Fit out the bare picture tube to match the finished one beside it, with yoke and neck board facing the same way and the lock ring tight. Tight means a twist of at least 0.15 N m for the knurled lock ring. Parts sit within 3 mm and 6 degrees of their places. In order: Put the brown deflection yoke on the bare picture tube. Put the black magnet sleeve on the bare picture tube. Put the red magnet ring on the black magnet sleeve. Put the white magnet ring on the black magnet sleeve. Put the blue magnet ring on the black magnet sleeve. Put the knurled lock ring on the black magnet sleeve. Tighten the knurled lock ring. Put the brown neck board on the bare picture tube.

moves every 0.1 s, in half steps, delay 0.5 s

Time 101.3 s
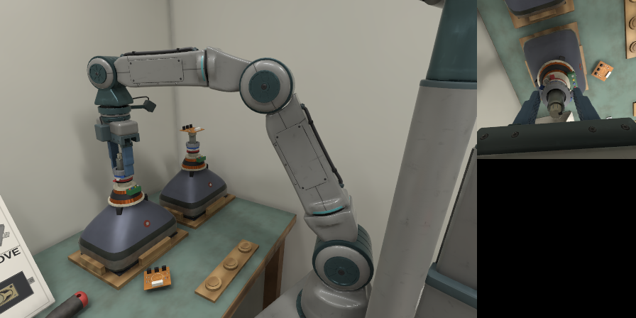C519 R429561410499600500577501436052e513509386

R500500500500500500496
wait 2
R500500500500530500500
R500500500500558500500
R500500500500572500500
R500500500500572500500
R500500500500574500500
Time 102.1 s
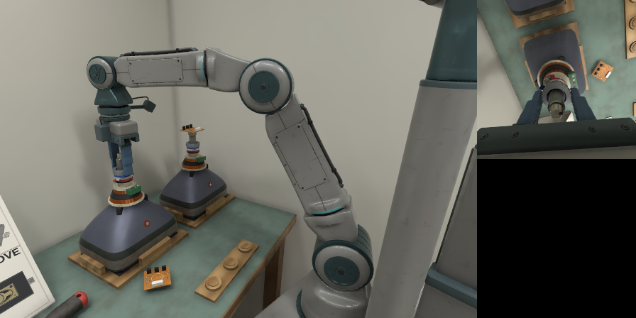C519 R429562410499600500577501436045e513509386

R500500500500574500500
R500500500500572500500
R500500500500568500500
R500500500500544500500
hold
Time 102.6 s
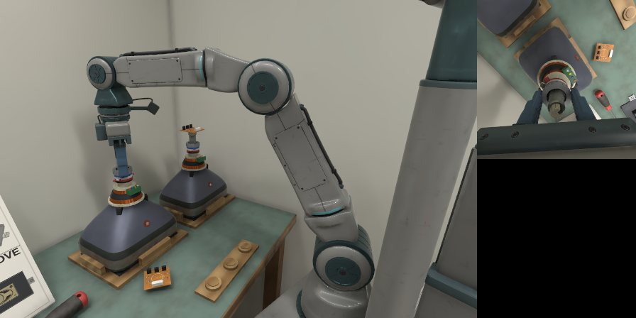C519 R430562409499600501541501409045e513509384

hold
R500498500500500500500
hold
R500498500500504500500
R500498500500522500500
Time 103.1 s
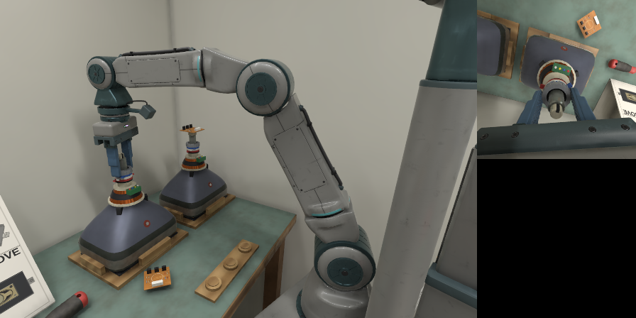C519 R430562408500600501484501401045e512509382

R500498500500542500500
R500498500500554500500
R500500500500556500500
R500500500500556500500
R500498500500556500500
R500498500500556500500
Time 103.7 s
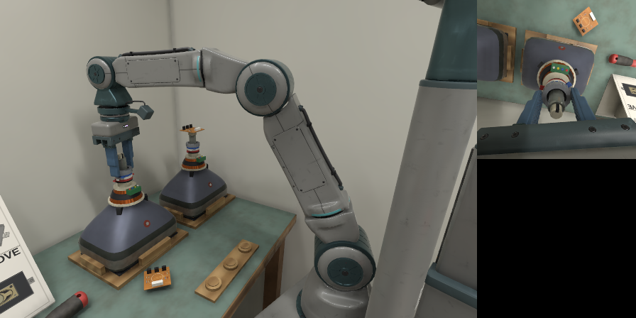C519 R430562407500600501473501404045e512509382

R500498500500552500500
R500498500500532500500
hold
R500498500500502500500
hold
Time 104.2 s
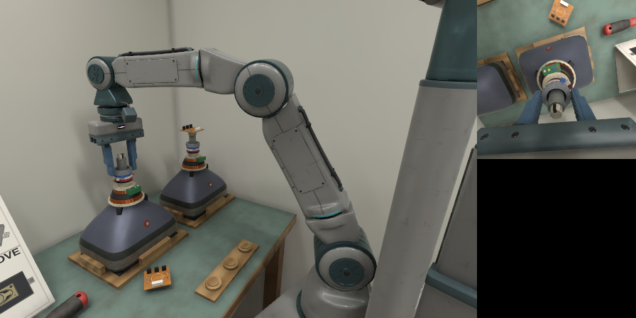C519 R430562406501600501430501429045e511509381

R500498500500504500500
R500498500500512500500
R502498499500522500500
R502498499500528500500
R502498499500528500500
R500498500500520500500
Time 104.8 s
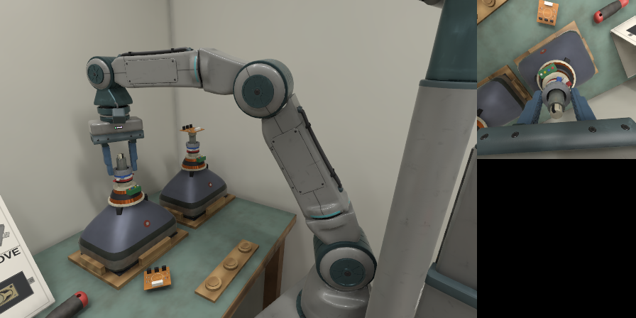C519 R429562406501600501418501443045e511509380

hold
hold
hold
hold
hold
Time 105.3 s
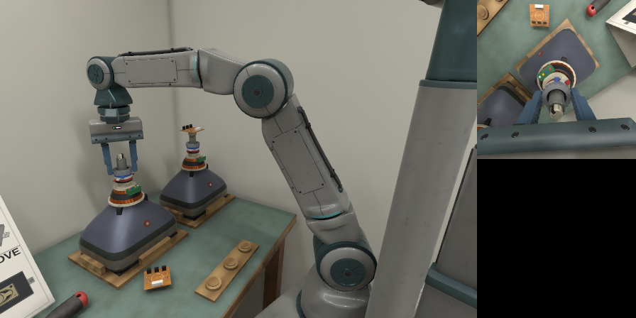C519 R429562406501600501409501458045e511509379

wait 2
R501498502501500502504
R501498502501502502500
R500498500500510500500
R500498500500520500500
R500498500500524500500
R502498499500524500500
R500498500500516500500
hold
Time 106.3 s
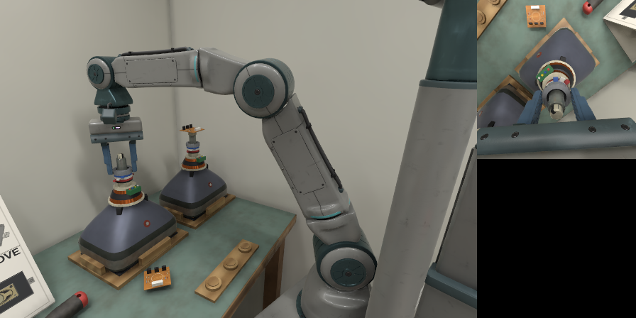C519 R429562406501600501407501462044e511509379

hold
R501498502500502500528
hold
hold
hold
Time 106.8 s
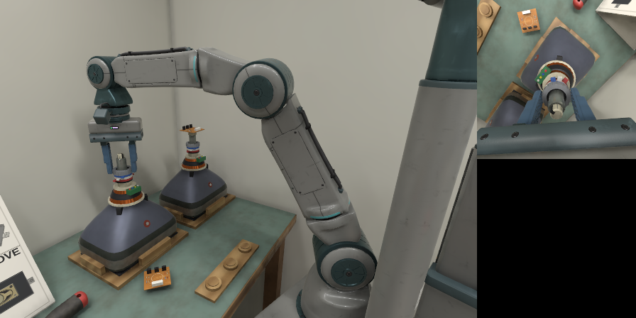C519 R429562406501600501403501478044e511509379

hold
hold
hold
hold
hold
R500502500
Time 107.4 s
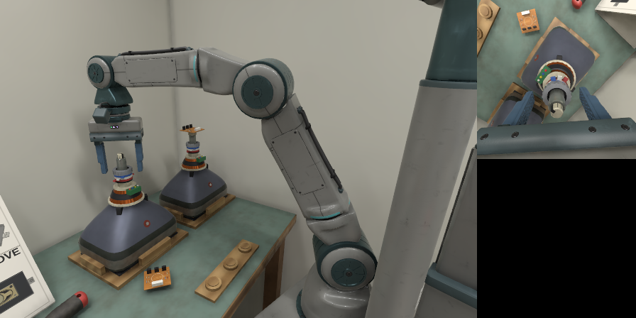C519 R429561406501600501402501479072e511509379

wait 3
R500488500
R500476500500500500503
R502458499
R502444499
R500444500
R500458500
R500478500
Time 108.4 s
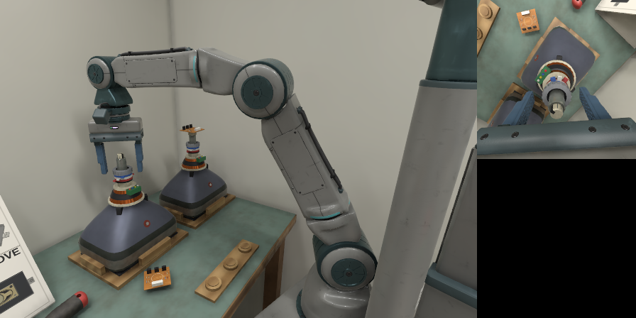C519 R429561406501600501402501479072e511509379

hold
hold
hold
R509500491500498500500
R518498480
